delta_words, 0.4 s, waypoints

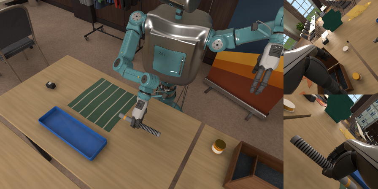R 14 754 493, -3 100 -6, -49 -7 -87, 20, tips 15 28 125, 21 63 126, 4 63 126. L 435 442 490, 0 100 -1, 41 1 91, 96, tips 15 12 123, 21 -106 124, 4 -106 125. Base. Camera 1691, 3 74 67, 100 -4 0

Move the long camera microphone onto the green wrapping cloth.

R up 10 near 1 tipaway 0 close 15t502525492i499485495m500490496 L left 1 up 10 near 2 tipaway 0m500500500
